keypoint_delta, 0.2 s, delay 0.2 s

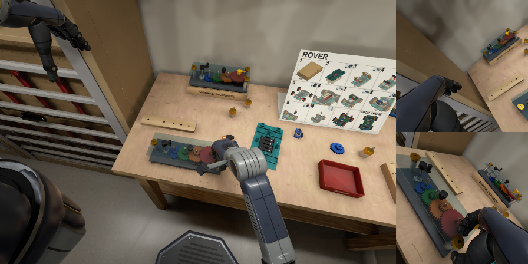R 75 603 293, 0 100 0, -22 0 97, 36, tips 15 21 125, 24 72 126, 6 72 125, -9 40 66, -21 39 59. L -286 251 371, 0 100 0, -21 0 -98, 96, tips 15 12 123, 21 -106 124, 4 -106 125, -13 -107 122, -28 -104 102. Base. Head 12 55. Camera 685, 0 82 57, 100 0 0

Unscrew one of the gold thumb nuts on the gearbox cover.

R500502501458499507541499493t500500500i500500500m500500500r500500499l500500499 L500500501 B500500500 E500500
